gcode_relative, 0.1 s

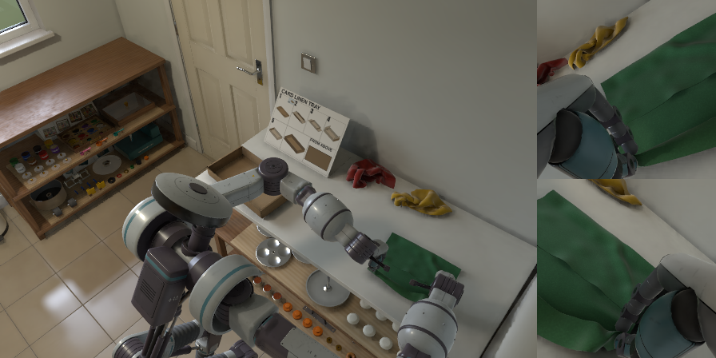R 681 -601 844, -3 0 -100, 98 21 -3, 0, tips 23 50 151, 30 70 153, 6 70 153. L 630 -370 859, -3 -1 -100, -99 -16 3, 0, tips 22 -52 151, 30 -69 154, 6 -66 153. Base. Camera -260 -816 2293, 47 53 -71, 71 -70 -6

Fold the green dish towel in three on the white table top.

T1 G91 G1 X2.7 Y0.5 Z2.9 A-0.2 B0.3 C0.0 S0.0
